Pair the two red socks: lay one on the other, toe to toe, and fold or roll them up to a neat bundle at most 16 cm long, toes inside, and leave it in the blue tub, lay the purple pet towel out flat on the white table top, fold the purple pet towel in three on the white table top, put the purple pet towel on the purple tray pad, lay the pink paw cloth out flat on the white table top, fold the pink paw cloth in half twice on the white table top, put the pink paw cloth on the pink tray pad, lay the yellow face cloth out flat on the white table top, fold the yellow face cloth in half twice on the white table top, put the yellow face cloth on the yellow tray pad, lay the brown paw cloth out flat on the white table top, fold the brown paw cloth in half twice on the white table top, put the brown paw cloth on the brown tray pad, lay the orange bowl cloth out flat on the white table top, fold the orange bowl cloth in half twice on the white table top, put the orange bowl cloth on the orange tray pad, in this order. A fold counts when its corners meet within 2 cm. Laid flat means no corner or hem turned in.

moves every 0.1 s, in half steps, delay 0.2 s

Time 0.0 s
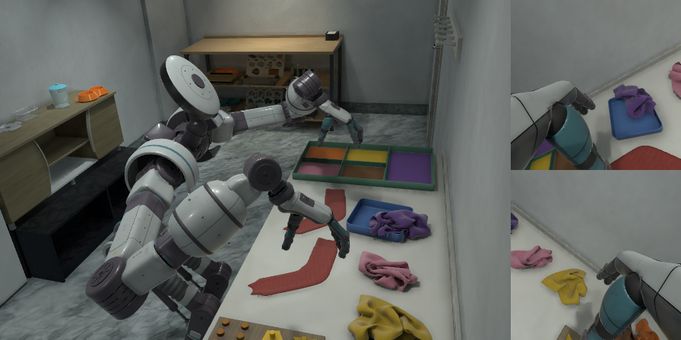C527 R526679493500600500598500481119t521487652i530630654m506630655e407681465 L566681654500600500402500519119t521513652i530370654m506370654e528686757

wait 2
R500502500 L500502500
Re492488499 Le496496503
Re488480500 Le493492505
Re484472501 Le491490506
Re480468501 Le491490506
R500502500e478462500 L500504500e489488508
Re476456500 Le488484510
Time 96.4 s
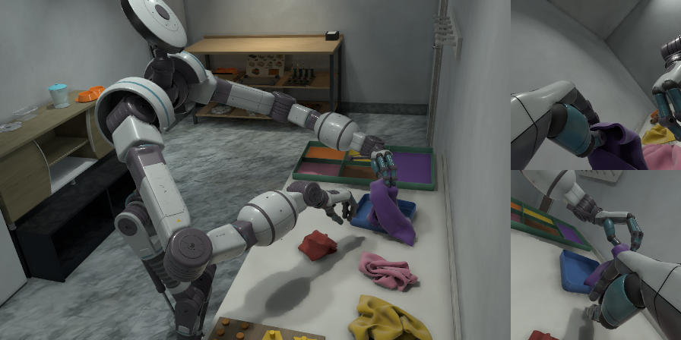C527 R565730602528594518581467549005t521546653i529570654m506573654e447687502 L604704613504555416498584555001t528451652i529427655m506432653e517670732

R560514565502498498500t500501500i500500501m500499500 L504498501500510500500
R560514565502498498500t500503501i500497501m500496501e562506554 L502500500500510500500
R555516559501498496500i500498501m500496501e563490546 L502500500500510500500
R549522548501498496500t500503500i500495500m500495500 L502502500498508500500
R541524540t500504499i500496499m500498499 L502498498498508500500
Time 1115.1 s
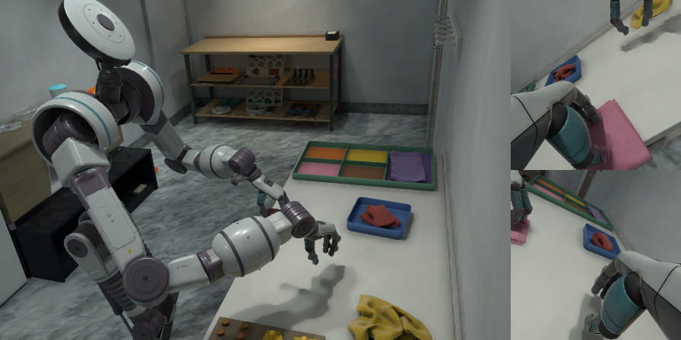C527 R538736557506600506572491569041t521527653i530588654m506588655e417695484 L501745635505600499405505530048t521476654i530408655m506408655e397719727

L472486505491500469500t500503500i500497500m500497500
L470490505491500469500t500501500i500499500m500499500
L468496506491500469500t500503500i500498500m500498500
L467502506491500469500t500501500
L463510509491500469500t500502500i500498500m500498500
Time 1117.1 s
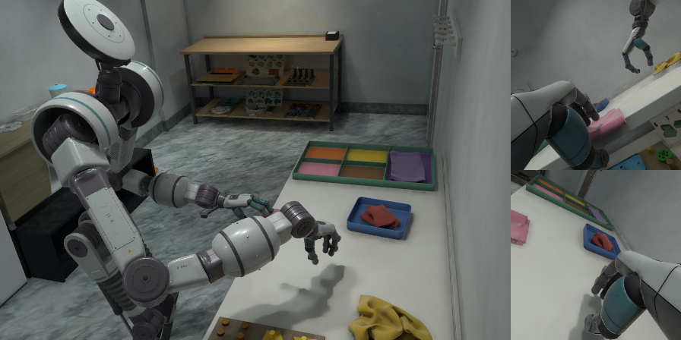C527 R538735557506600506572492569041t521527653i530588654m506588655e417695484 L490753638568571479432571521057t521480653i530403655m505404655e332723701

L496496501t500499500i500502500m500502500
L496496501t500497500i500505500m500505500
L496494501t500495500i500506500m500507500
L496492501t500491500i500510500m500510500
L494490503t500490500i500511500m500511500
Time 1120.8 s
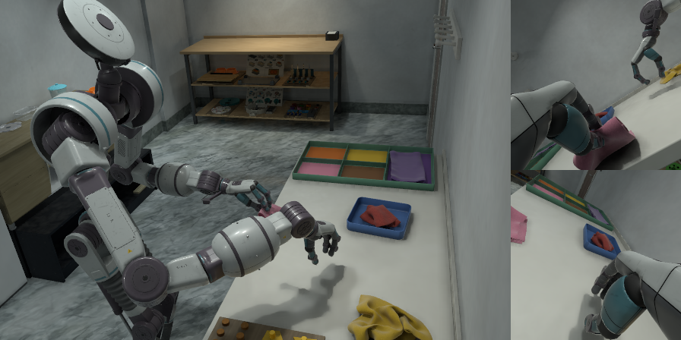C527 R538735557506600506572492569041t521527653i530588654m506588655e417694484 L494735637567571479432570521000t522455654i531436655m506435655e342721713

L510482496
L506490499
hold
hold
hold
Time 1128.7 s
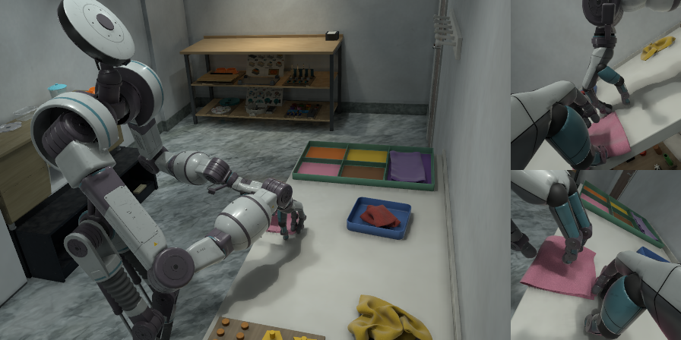C527 R516749611497600496559505581041t521527653i530588654m506588655e427706510 L493741634539591488413541527047t521475653i530409655m506408655e368718729

R519502478i501501500
R519502478
R519502478500500500500
R519502478
R515502481i499500501
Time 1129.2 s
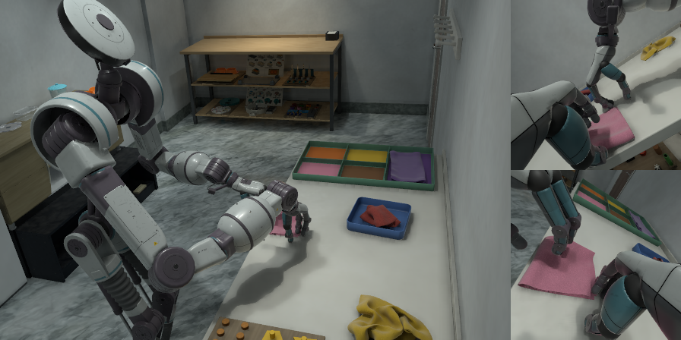C527 R521749606497600496559505581041t521527653i531588654m506588655e428705508 L493741634539591488413541527047t521475653i530409655m506408655e368718729

R510502486
R506502491
hold
hold
hold
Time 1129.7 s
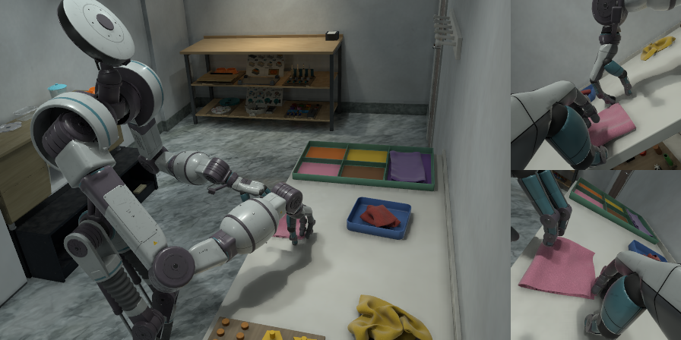C527 R524749602497600496559505581041t521527653i530588655m506588655e428704507 L493741634539591488413541527047t521475653i530409655m506408655e368718729

L498500498499500496500t501502500i500498500m500498500
Ri500500499 L496502499497500492500
L494506499496500489500t500505500i500495500m500495500
L492508499495500485500t500502500i500499500m500499500
L487512498495500483500t500504500i500496500m500496500
L487514498495500481500t500501500i500499500m500499500
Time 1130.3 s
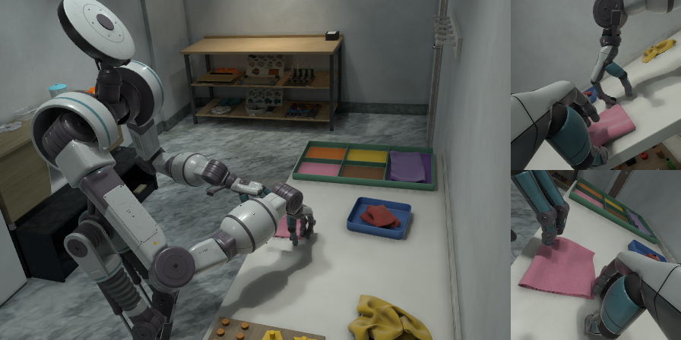C527 R524749602497600496559505581041t521527653i530588654m506588655e428704507 L492741633544589486415546526053t521478653i530405655m506405655e361719726

L487516498494500479500t500505500i500495500m500496500
L486518498494500479500t500501500i500499500m500499500
L484524501492500479500t500504500i500496500m500496500
L484526499492500477500t500501500i500499500m500499500
Ri499500501 L484532499492500477500t500505500i500496500m500496500
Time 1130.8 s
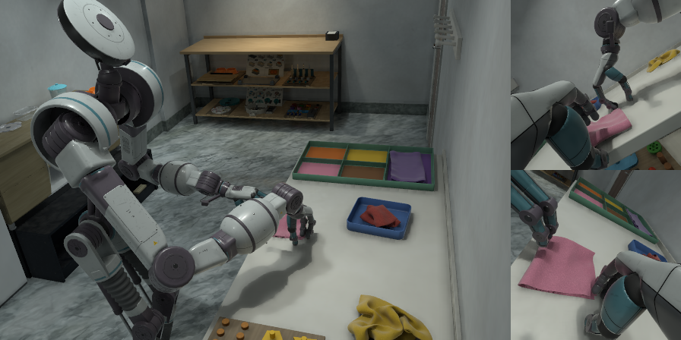C527 R524749602497600496559505581041t521527653i530588654m506588655e428704507 L489744633558580482424560524060t521482653i530402655m505402655e346720717

L484534499494498477500t500501500i500499500m500499500
L488534500494498479500t500504500i500496500m500496500
L492532499495500483500t500501500i500499500m500499500
R502502500 L504526499496500490500t500504500i500496500m500496500
Ri501500500 L512518500t500507500i500494500m500494500
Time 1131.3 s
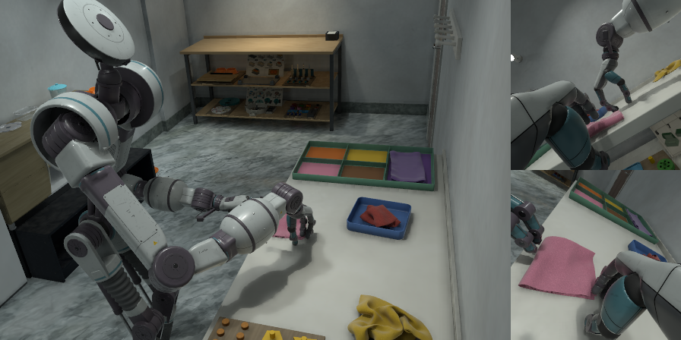C527 R523749602497600496559505581041t521527653i529588655m506588655e428704507 L486752632573564477439577519068t521486653i530398655m505398655e323723684

L512508500t500510500i500490500m500490500
L506506499500500500500t500511500i500489500m500489500
L506508497t501511500i500489500m500489500
Ri500501500 L509514494t501512500i500489500m500489500
L511516494t500509500i500492500m501491500
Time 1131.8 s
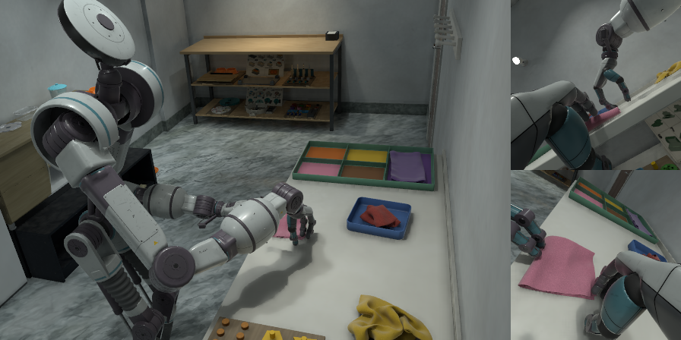C527 R524749602497600496559505581040t521527653i530588655m506588655e428704507 L487756632575561477441579518091t521497653i530386655m505386655e324725680

L511518496
L513516496t500502500
L513514496
L511514496
L512512498
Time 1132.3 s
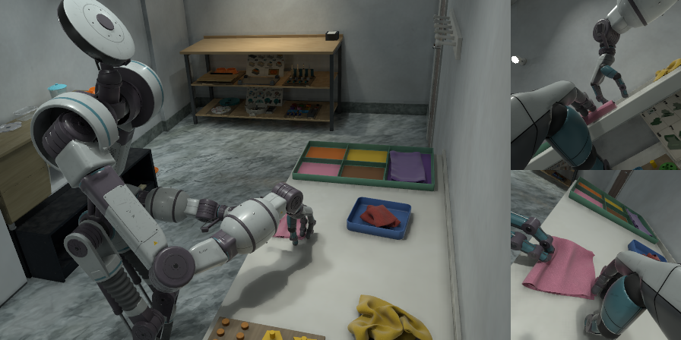C527 R524749602497600496559505581041t521527653i530588655m506588655e428704507 L491760631575561477441579518112t521508653i530376655m506376655e328727677

L512512498m499501500
L510512498m499502500
Ri500501499 L508512499m499504500
hold
L502510502i499503501m499506501
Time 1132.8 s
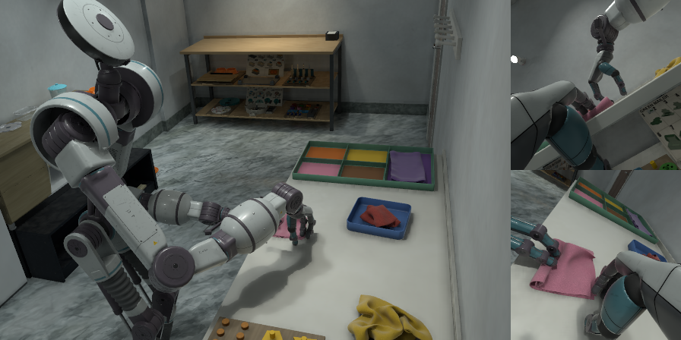C527 R524749602497600496559505581041t521527653i530588655m506588655e428704507 L493762630576561477442579518115t521509653i530374654m506372654e330728675

Li499504501m499507501
Ri500500501
Li500505501m500508501
Lm500509502
Li500505501
Lm500509502
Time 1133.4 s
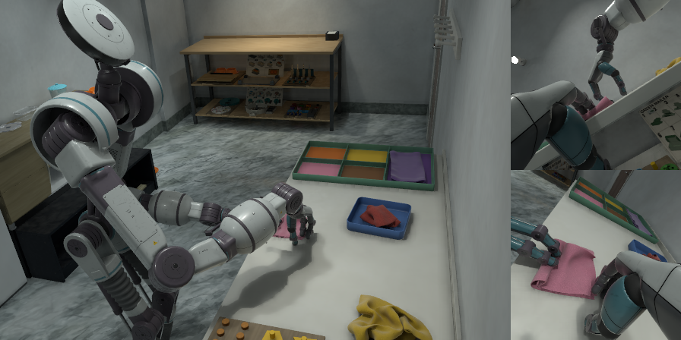C527 R524749602497600496559505581041t521527653i530588655m506588655e428704507 L493762630576560476443580518114t521508653i529375654m506373654e330728674

L500504502i501505501m500510502
L501498504
L497494505m500510501
L492492503i500503501
L489494504
L487494504i500501500m500504500
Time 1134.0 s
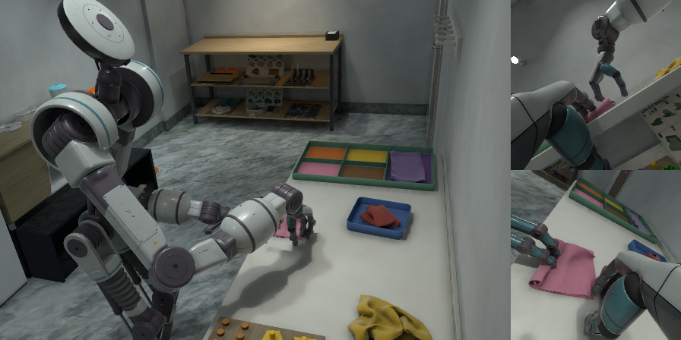C527 R524749602497600496559505581041t521527653i530588655m506588655e428704507 L492760631576561477442579519109t521508653i530379655m506379655e329727677

L482494503i500498499m500501500
L480494503i500497499m500498500
L478496504i500497500m500494500
L480496503m500494499e478490492
L480496503
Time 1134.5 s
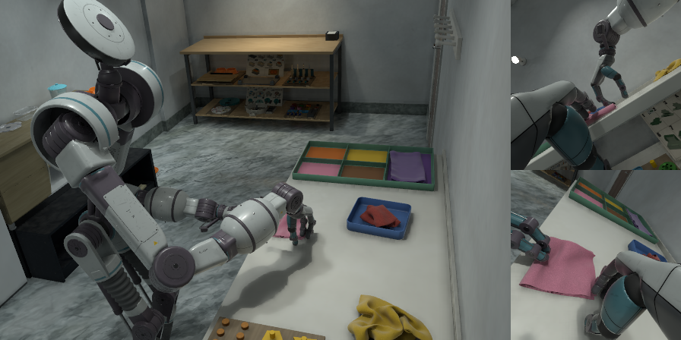C527 R524749602497600496559505581041t521527653i530588655m506588655e428704507 L488758632575562477441579518110t521509653i530377655m506380655e325725678

L481496505
L485490505m500499500
L487488504
L492492501
L496498501
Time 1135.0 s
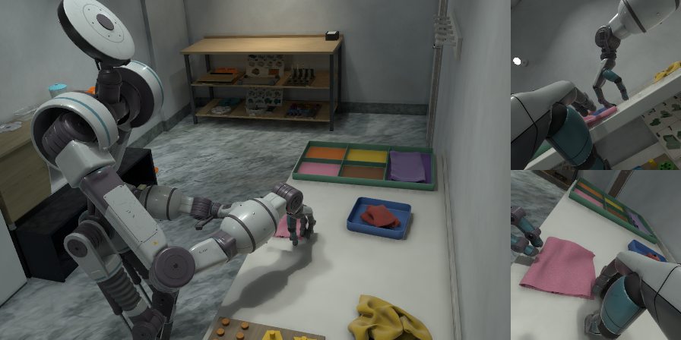C527 R524749602497600496559505581041t521527653i530588655m506588655e428704507 L483756633575562477441579518112t521509653i530376655m506376654e320722678

hold
hold
L504496499501500504500t500498500m500502500
L508490499501500506500t500496501i500501500
L510480498504500510500t500486502i499508501m500505500
Ri500501500 L510476498504500513500t500498500i500502500m500503500
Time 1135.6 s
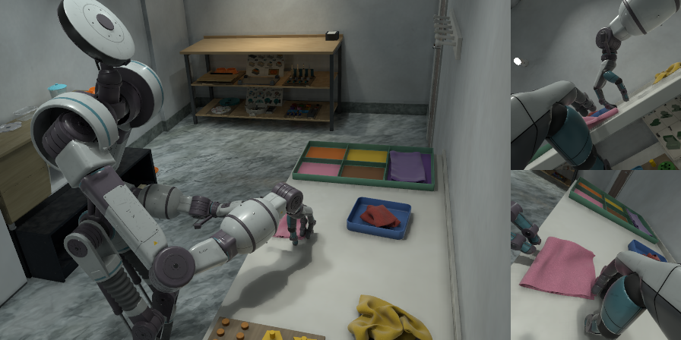C527 R524749602497600496559505581041t521527653i530588655m506588655e428704507 L483755633574563477440578519111t522507653i530376655m506377654e321722682

L511474496505500515500t500497499i500503499m500505500
L513472496505500517500t500498499i500504499m500507500
L515468495505500519500t500492499i500508499m500509500
L516468497506500521500t500490500i500510500m500510500
L516468497508500525500t500489500i500510500m500511500e610484607
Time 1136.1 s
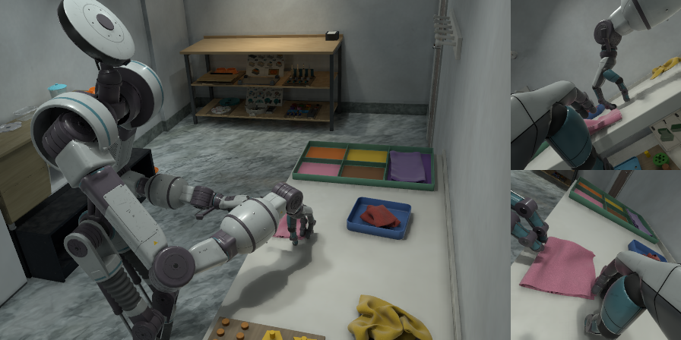C527 R524749602497600496559505581041t521527653i530588654m506588655e428704507 L486749632565573480430568521095t522499654i530384655m506385654e335721707

L515468495509502529500t500490500i500511500m500511500
L517470495509502527500t500490500i500511500m500505500
L516474497508500525500t500495500i500504500
Ri500501501 L512476498506500521500t500502500m500501500
L508482497505502515500t500501500i500502500m500505500
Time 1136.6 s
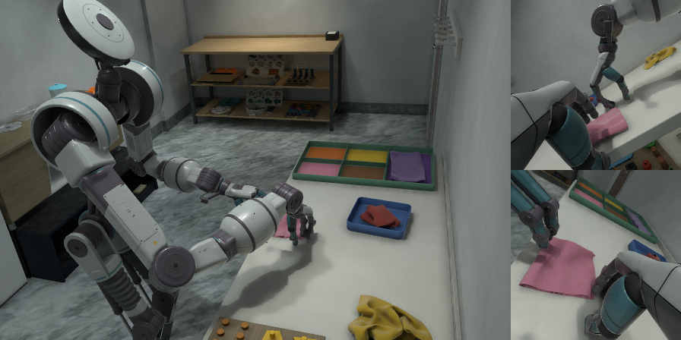C527 R524749602497600496559505581041t521527653i530588654m506588655e428703507 L489742631547587485417549526064t522484653i530400655m506398654e362718727

L504492497t500497500i500505500
Lm500505500
L500498502500500502500t500496500m500503500
Ri500502500 Lt500492499i500505499m500503499
L502500500t501482497i500512498m500506499
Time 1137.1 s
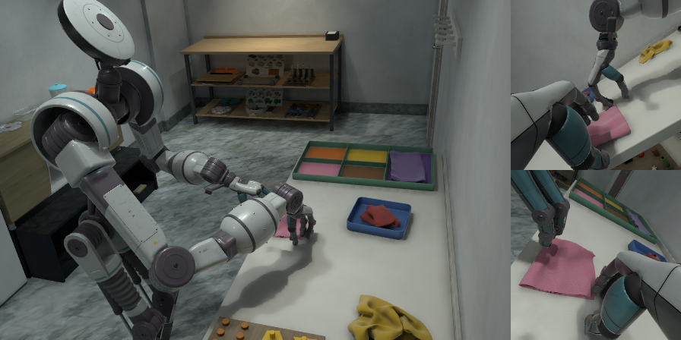C527 R524749602497600496559505581041t521527653i530588655m506588655e428703507 L490739631539591488413541527057t522481653i530404655m506403654e370717730

Lt499500500i500499500m500500501
Lt499505501m500499501
hold
L502500500m500499500
hold
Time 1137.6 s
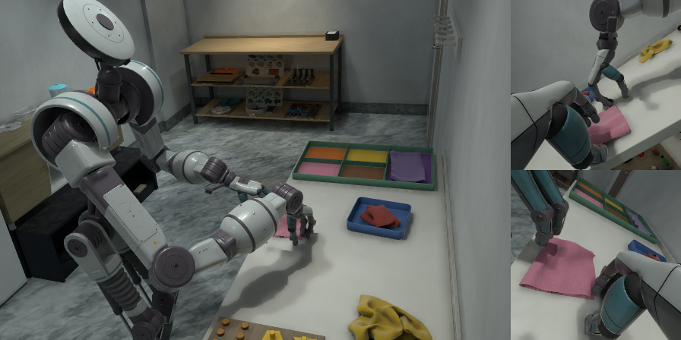C527 R524749602497600496559505581041t521527653i530588655m506588655e428703507 L490739631538592488413540527051t521477653i530406654m506406655e370718730

hold
hold
Ri500501500 L504500499501500504500t501501500m500499500
L510502496504500510500i500499500
L515504495505500517500t500502500m500498500
L519506495506500523500m500499500
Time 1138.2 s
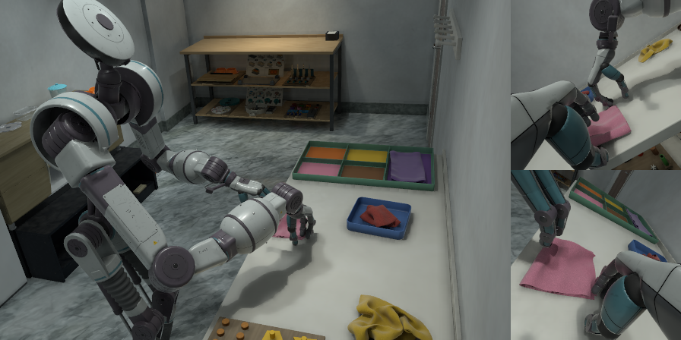C527 R524749602497600496559505581041t521527653i530588655m506588655e428703507 L491739631536593489412537528054t521479654i530405654m506404655e374718730

L522508496509500527500t500502500i500498500m500498500
L524508496509500527500m500499500
L524504496509500527500t500502500i500497500m500498500
L521504494508500525500i500499500m500499500
R500496500 L517504495505500519500t500502500i500498500m500499500
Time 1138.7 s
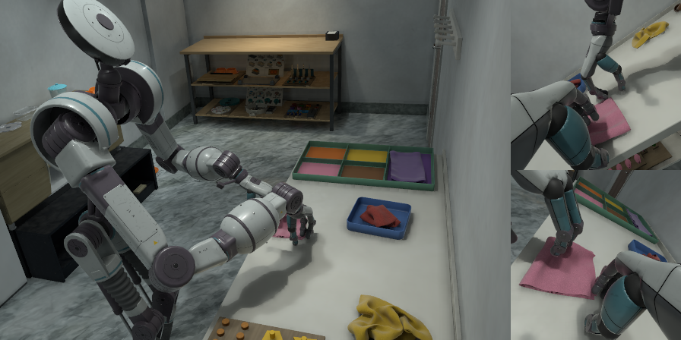C527 R524749602497600496559505581041t521527653i530588655m506588655e428703507 L496741630514599496406515529059t521481654i530402654m506402655e392719727

R500490500 L514506498505500515500i500499500m500499500
R500480498 L508510499505500515500
R499472494 L504516499505500515500
R498470486i500499500e505484481 L502520500504500511500
R496470478 L500522498
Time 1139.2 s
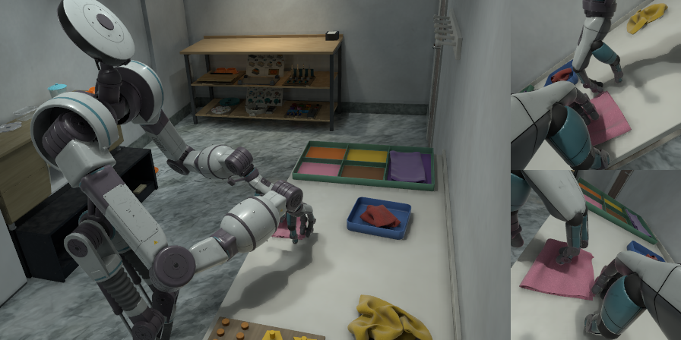C527 R524745601497600496559505581041t521527653i530589655m506588655e429702506 L498744629499600500405499530062t521483654i530401654m506401655e403720723

R492472465506500497500 L500518498
R490476455509500494500 L500514500
R489486449511500492500 L500510500
R489492449513500492500 L500508500
R490498453511500494500 L500506500
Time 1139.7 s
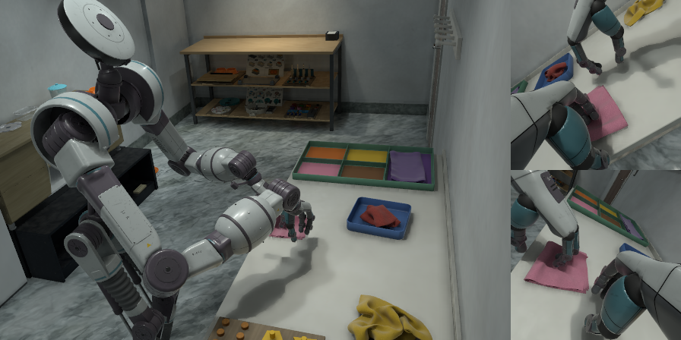C527 R522738592501600501559499581041t521527653i530588655m506588655e423700497 L498748629496600501405496530062t521483654i530401654m506401655e403720722

R491498463507500495500
R495500481504500497500 L498502500
L492504503
L485504505499500496500
L477504506497500492500
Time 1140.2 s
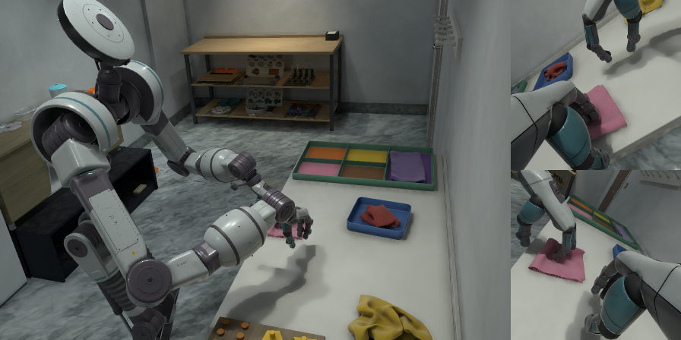C527 R520738585505600507559491581041t521527653i530588655m506588655e416700490 L498749629497600501405496530062t521483654i530401654m506400655e402721722

L469508507495500485500
L465512510492500477500m500501499e423490534
L465514508491500471500
L467514510490500467500
L467514508490500465500
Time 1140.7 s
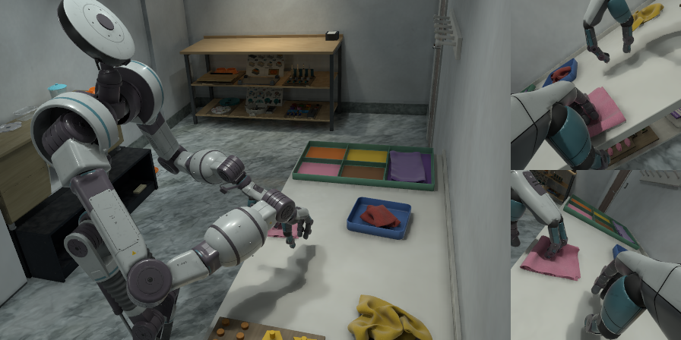C527 R520738585505600507559492581041t521527653i530588655m506588655e416701490 L491751631513599496405513529062t521483654i530401654m506401654e386719728

L469516507488500464500
L471518507487500462500m500501501
L473518507489500461500m500500501
L474516504490500463500
L478516504490500465500e374508420
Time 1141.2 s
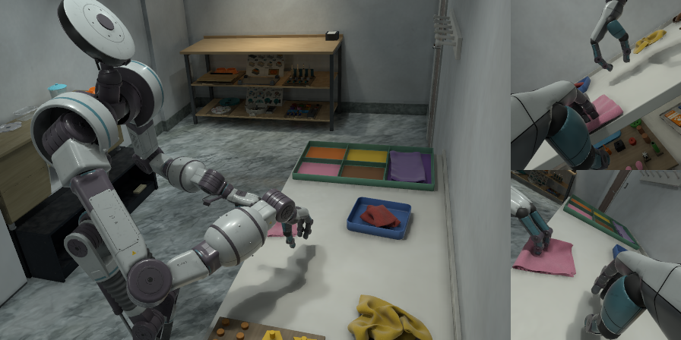C527 R520738585505600507559492581041t521527653i530588655m506588655e416701490 L485754633543589486415545526062t521483654i530401654m506401655e355718726

L484516503490500467500m500501500
L486516502490500467500e385516366
L490516502491500471500
L494514501494500477500
L498508500495498485500
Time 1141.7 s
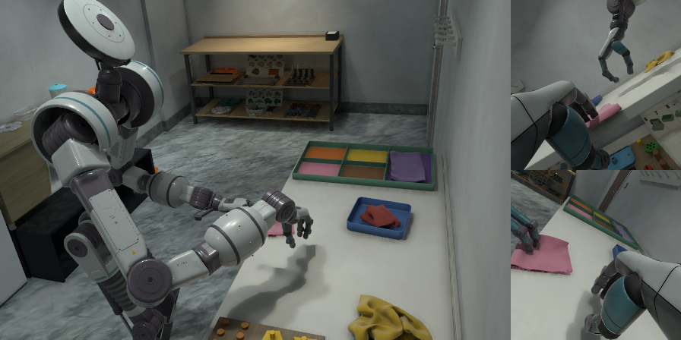C527 R520738585505600507559492581041t521527653i530588655m506588655e416701490 L482757633566572479431569522062t521483654i530401654m506401655e327721699

hold
hold
Lm500501499
hold
hold
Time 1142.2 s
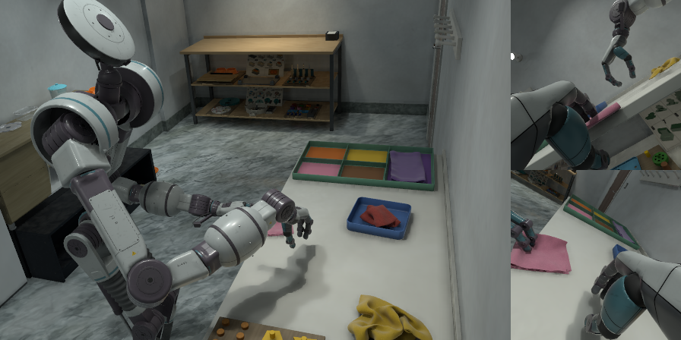C527 R520738585505600507559492581041t521527653i530588655m506588655e416701490 L482757633571567478436574520062t521483654i530401654m506401655e321722685

hold
hold
L500498502
L503494504
L504490501
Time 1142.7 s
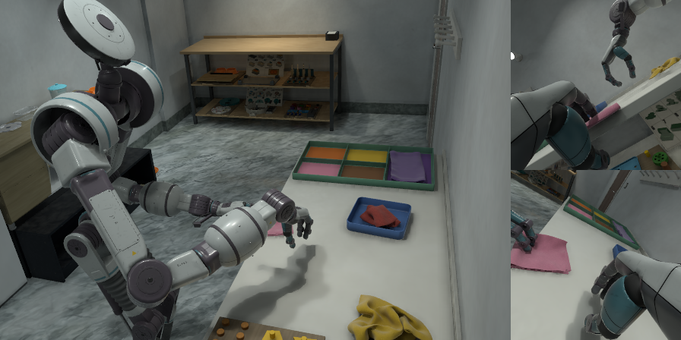C527 R520738585505600507559492581041t521527653i530588655m506588655e416701490 L482757633571567478436574520062t521483654i530401654m506401654e321722686

L506490499m500500501
L510492498
L512496498
L510502498
L506508499
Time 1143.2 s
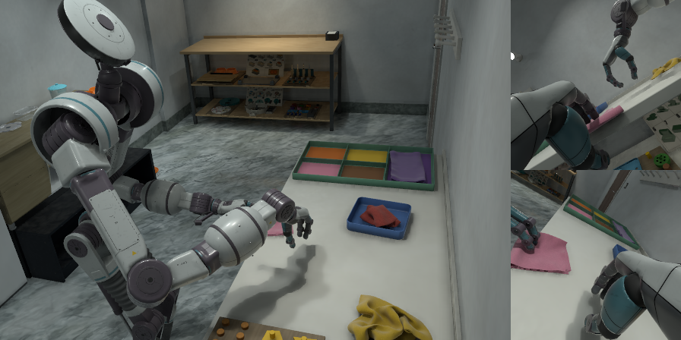C527 R520738585505600507559492581041t521527653i530588655m506588655e416701490 L484755633571567478436574520062t521483654i530401654m506401655e323722689

L502510500
L500510500
L500508500
L500504502
L496502503
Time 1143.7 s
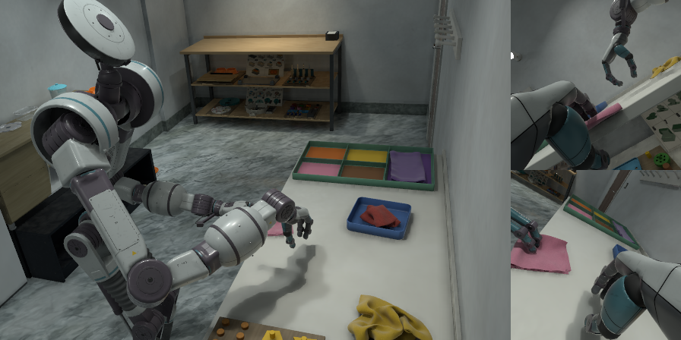C527 R520738585505600507559492581041t521527653i530588655m506588655e416701490 L485757633571567478436574520062t521483654i530401654m506401655e324723687

L492502501m500500499
L490502502
L488502502
L488500502
L492500501
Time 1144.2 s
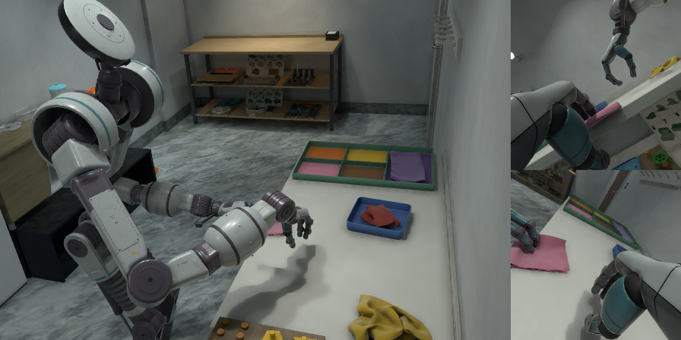C527 R520738585505600507559492581041t521527653i530588655m506588655e416701490 L483758634571567478436574520063t521483654i530401654m506400654e322722686

L496500501m500501500
hold
Lt500498499i500502500
Lt500496499i500504500m500504500
Lt500492499i500505500m500502500
Lt500499500i500501500m500501500
Lt500500501i500502500m500503500
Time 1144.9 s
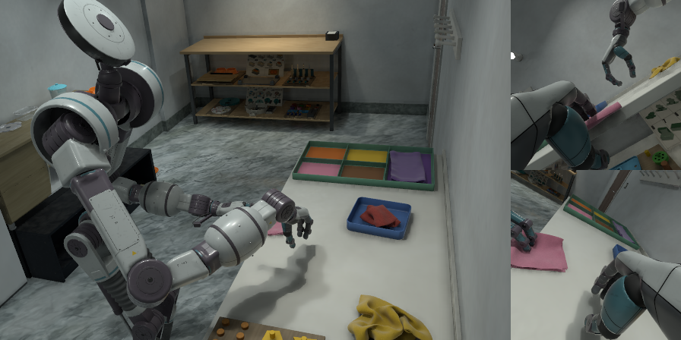C527 R520738585505600507559492581041t521527653i530588655m506588655e416701490 L482758634571567478436574520058t521481653i530402654m506402654e321721685

Lt500493500i500506500
Lt500500501i500501500m500501500
Lt500498500i500502500m500501500
Li500502500m500502500
L502502500t500499500i500505500m500505500
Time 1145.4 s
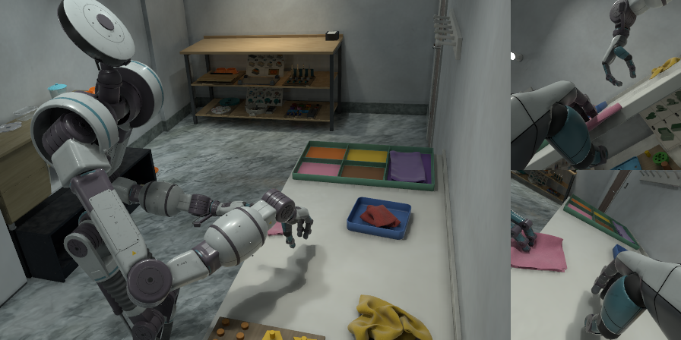C527 R520738585505600507559492581041t521527653i530588655m506588655e416701490 L482757634571567478436575520053t521477653i530403655m506402654e321721685

L502500500t500497500m500506500
L504498499t500496500i500505500
L506498499t500496500i500507500m500506500
L506496499t500496500i500509500m500509500
L506496497t500495500i500507500m500511500
L508496497i500507500m500512500
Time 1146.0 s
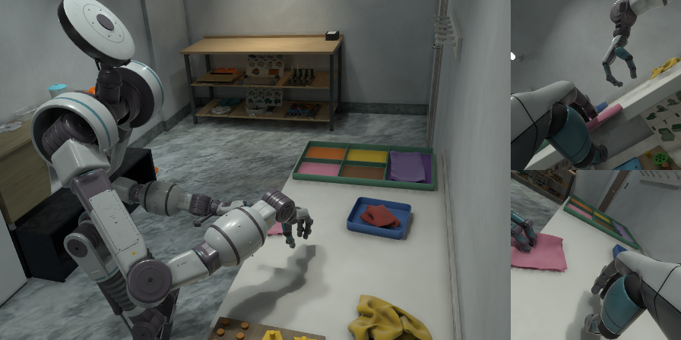C527 R520738585505600507559492581041t521527653i530588655m506588655e416701490 L483756633571567478436575520044t522472653i530409655m506408655e322722686

L508496499t500495500i500507500m500502500
L506496499t500496500i500507500m500499499
L506496499t500495500i500507500
L508494499i500508499
L508494499t500495500i500508499
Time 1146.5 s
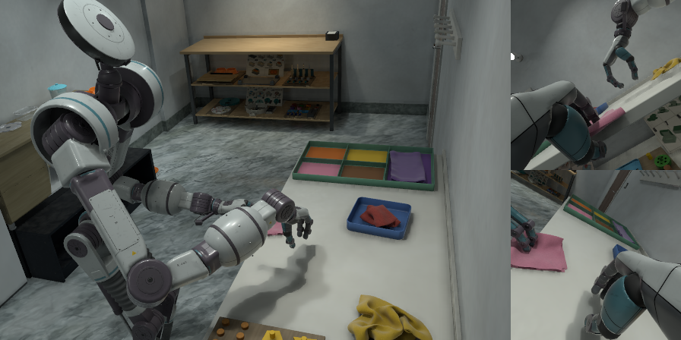C527 R520738585505600507559492581041t521527653i530588655m506588655e416701490 L484755633571567478436575520031t522467654i530417655m506414655e323722688

L506494499t500495500i500507499
L504496499t500495500i500506500
L502496500t500495500i500505500
L500494500t499495500i500506500
L500494500t499495500i500507499
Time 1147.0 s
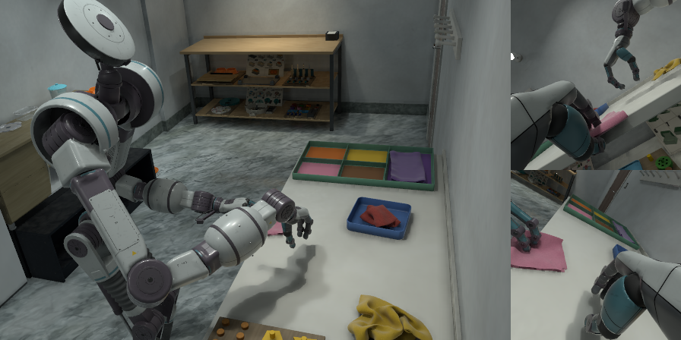C527 R520738585505600507559492581041t521527653i530588655m506588655e416701490 L486753633571567478436574520020t522459654i530426655m506413654e325723691

L500492498t500495500i500508499
L500492498t500494499i500508499
L500494500t500494499i500507499
L502494500t500494499i500504499
Lt500496500i500503499
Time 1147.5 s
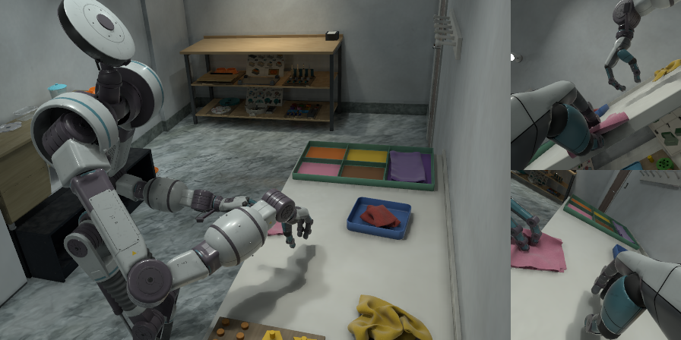C527 R520738585505600507559492581041t521527653i530588655m506588655e416701490 L485751632571567478436574520011t521454654i530432656m506413654e326722693

L502498500t501488496i499512496m500504499
Lt502477491i498520493m500509498
L500498500t504467485i498527489m501512497
hold
Li499527488
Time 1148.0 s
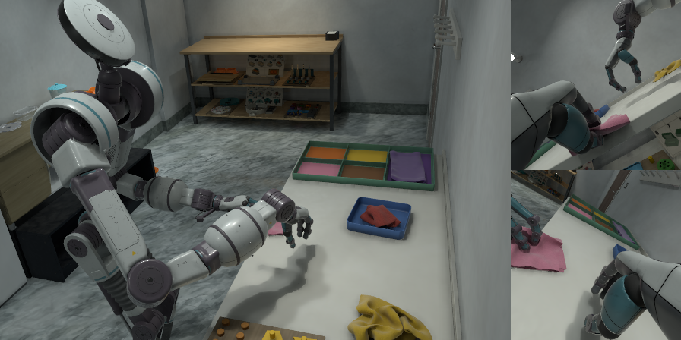C527 R520738585505600507559492581041t521527653i530588655m506588655e416701490 L486751632571567478436574520007t521452654i530433656m506416654e326722693

Lt505468486m500504499
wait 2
Lt504468486
L502494500i496527488
L504480499
L510464498t504467486e529496550
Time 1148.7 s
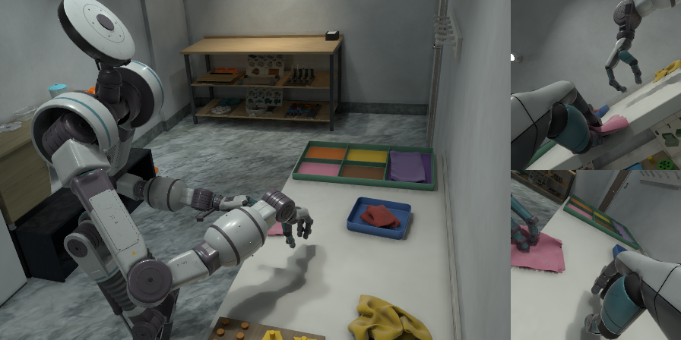C527 R520738585505600507559492581041t521527653i530588655m506588655e416701490 L486750632571567478436574520001t521450653i532434656m506424652e326722694

L518448497
L526436496
L533434494m500504499
L540432497
L542434497500502500500m500504498
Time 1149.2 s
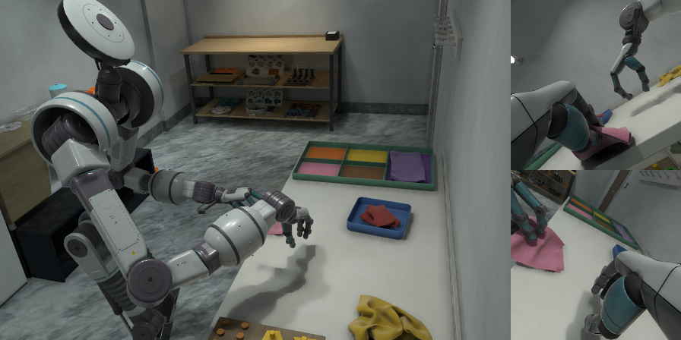C527 R520738585505600507559492581041t521527653i530588655m506588655e416701490 L490738632571567478436574520000t521449653i532433656m506423652e339722710

L534446498
L518472501
L504492501
hold
hold
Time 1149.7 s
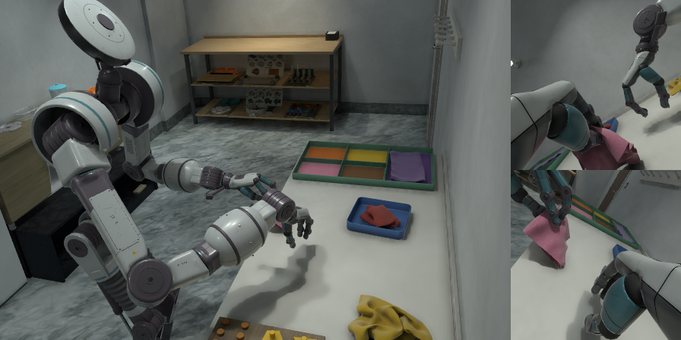C527 R521738585505600507559492581041t521527653i530588655m506588655e416701490 L498726631571567478436574520000t520449653i532433656m506424652e353721719

hold
hold
hold
hold
hold
